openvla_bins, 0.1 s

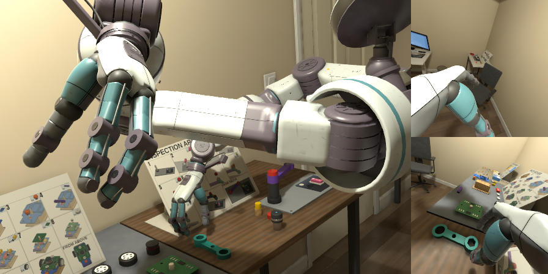R -34 280 1445, 23 97 10, -76 25 -60, 62, tips 21 17 153, 34 99 155, 9 99 154. L -142 28 457, -46 85 -26, -67 -13 73, 119, tips 21 14 152, 30 -130 154, 6 -130 154. Base. Camera 720, -10 -96 -27

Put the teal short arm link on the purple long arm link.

130 133 128 128 128 128 123 128 131 128 128 125 128 128 125 128 128 128 128 128 128 128 255 128 128 128 128 128 128 128 128 128 128 128 128
